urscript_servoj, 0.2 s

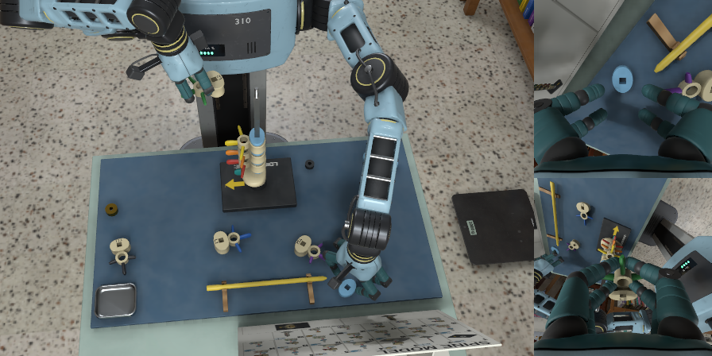R joints 141 31 -98 91 -37 99 43, 364 -66 353, -8 19 -98, -92 -39 0, 2, tips 19 -9 128, 19 9 128, -19 16 130, -19 -16 131. L joints 102 17 -126 41 -58 78 -121, 634 228 43, 0 0 -100, -74 -67 0, 41, tips 19 29 113, 19 -29 113, -19 -28 113, -19 28 113. Torso joints 615. Base. Camera 1106 1 1219, -53 5 -85, 8 100 1
servoj([2.4559, 0.5442, -1.7191, 1.5889, -0.6446, 1.7220, 0.7437]) # right
rq_move(251) # right
set_thumb([0.019, -0.009, 0.128]) # right
set_index([0.019, 0.009, 0.128]) # right
set_middle([-0.019, 0.016, 0.130]) # right
set_ring([-0.019, -0.016, 0.131]) # right
servoj([1.7735, 0.2963, -2.1973, 0.7135, -1.0048, 1.3650, -2.1122]) # left
rq_move(161) # left
set_thumb([0.019, 0.029, 0.113]) # left
set_index([0.019, -0.029, 0.113]) # left
set_middle([-0.019, -0.028, 0.113]) # left
set_ring([-0.019, 0.028, 0.113]) # left
set_torso([0.615])
set_base([0.000, 0.000, 0.0000])

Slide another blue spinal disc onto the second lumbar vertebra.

servoj([2.5486, 0.3645, -1.7342, 1.3590, -0.5855, 1.7587, 1.0364]) # right
rq_move(255) # right
set_thumb([0.019, 0.001, 0.124]) # right
set_index([0.019, -0.009, 0.119]) # right
set_middle([-0.019, -0.010, 0.117]) # right
set_ring([-0.019, 0.010, 0.117]) # right
servoj([1.7722, 0.2955, -2.1968, 0.7103, -1.0044, 1.3655, -2.1141]) # left
set_index([0.019, -0.028, 0.113]) # left
set_ring([-0.019, 0.029, 0.113]) # left
set_base([0.000, 0.000, -0.0001])
